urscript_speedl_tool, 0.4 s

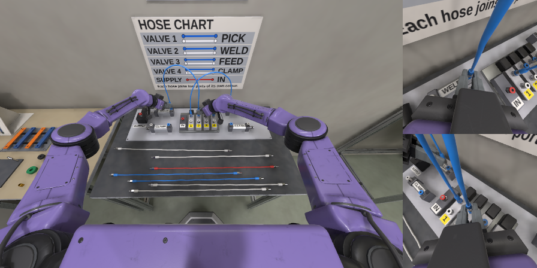R -8 573 577, -56 70 45, 63 0 78, 13. L -206 580 640, 45 70 56, 78 -1 -63, 13. Base. Head 0 54. Camera 684, 0 81 58, 100 0 0

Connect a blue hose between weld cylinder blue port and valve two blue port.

speedl(in_tool([-0.012, 0.001, 0.011, 0.00, 0.00, 0.00]), a=5) # right
rq_move(255) # right
speedl(in_tool([-0.013, 0.002, 0.010, 0.01, 0.02, 0.01]), a=5) # left
rq_move(254) # left
set_base([0.000, 0.000, 0.000])
set_head([0.00, 0.00])
